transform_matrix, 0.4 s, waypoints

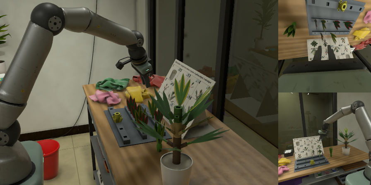R 602 239 269, 30 26 -92, -20 96 21, 20. Base. Camera 230 -918 703, 26 89 -37, 96 -29 -2
matrix: -0.933 -0.199 0.301 0.602 -0.119 0.957 0.264 0.239 -0.341 0.210 -0.916 0.269; gripper: 0.020
base: 0.000 0.000 0.000

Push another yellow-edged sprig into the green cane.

matrix: -0.964 -0.009 0.264 0.652 -0.005 1.000 0.015 0.357 -0.264 0.013 -0.964 0.167
